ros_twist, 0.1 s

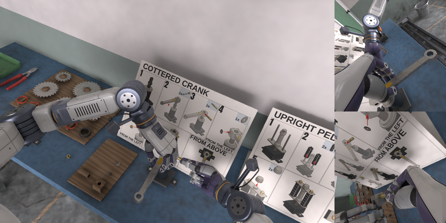R 566 -81 127, -2 100 1, 72 2 -69, 0, tips 12 43 124, 17 50 125, 6 45 63, -10 42 56, -22 42 51. L 504 -22 139, -4 -5 -100, 5 100 -5, 14, tips 15 -32 125, 22 -61 126, 5 -61 125, -12 -60 121, -27 -55 108. Base. Camera 109 -195 775, 66 28 -70, 48 -87 10

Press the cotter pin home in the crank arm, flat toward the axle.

right_twist: {linear: {x: 0.002, y: 0.036, z: -0.001}, angular: {x: 0.00, y: 0.00, z: 0.00}}
right_gripper: {position: 0.000}
right_thumb: {thumb_x: 0.000, thumb_y: 0.000, thumb_z: 0.000}
right_index: {index_x: 0.000, index_y: 0.000, index_z: 0.000}
right_middle: {middle_x: 0.000, middle_y: 0.000, middle_z: 0.000}
right_ring: {ring_x: 0.000, ring_y: 0.000, ring_z: 0.000}
right_little: {little_x: 0.000, little_y: 0.000, little_z: 0.000}
left_twist: {linear: {x: 0.000, y: 0.000, z: 0.000}, angular: {x: 0.00, y: 0.00, z: 0.00}}
left_gripper: {position: 0.000}
left_thumb: {thumb_x: 0.000, thumb_y: 0.000, thumb_z: 0.000}
left_index: {index_x: 0.000, index_y: 0.000, index_z: 0.000}
left_middle: {middle_x: 0.000, middle_y: 0.000, middle_z: 0.000}
left_ring: {ring_x: 0.000, ring_y: 0.000, ring_z: 0.000}
left_little: {little_x: 0.000, little_y: 0.000, little_z: 0.000}
cmd_vel: {linear: {x: 0.000, y: 0.000}, angular: {z: 0.00}}
